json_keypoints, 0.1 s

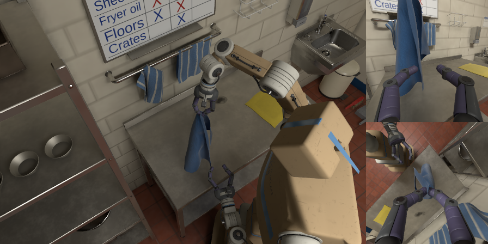R 389 -226 1377, 10 14 -98, 99 -4 10, 0, tips 0 -5 146, 0 5 147. L 288 -127 1097, 38 -92 10, -93 -38 -1, 40, tips 0 29 146, 0 -28 147. Camera 298 440 2299, 14 -55 -83, -98 -20 -3
{"right": {"points": [376.9, -242.6, 1495.7, 379.0, -225.3, 1376.5, 398.9, -226.1, 1378.4], "thumb": [0.0, -5.3, 145.8], "index": [0.0, 5.3, 147.3]}, "left": {"points": [242.6, -16.2, 1085.9, 260.0, -138.1, 1097.2, 315.4, -115.5, 1097.6], "thumb": [0.0, 28.7, 146.3], "index": [0.0, -27.7, 146.6]}}

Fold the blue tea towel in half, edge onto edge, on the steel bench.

{"right": {"points": [376.8, -243.0, 1495.7, 378.8, -225.7, 1376.5, 399.0, -226.4, 1378.5], "thumb": [0.0, 21.8, 128.2], "index": [0.0, -34.0, 118.2]}, "left": {"points": [239.6, -40.8, 1092.8, 258.7, -161.7, 1110.7, 314.0, -138.0, 1110.8], "thumb": [0.0, 28.9, 146.3], "index": [0.0, -28.0, 146.7]}}
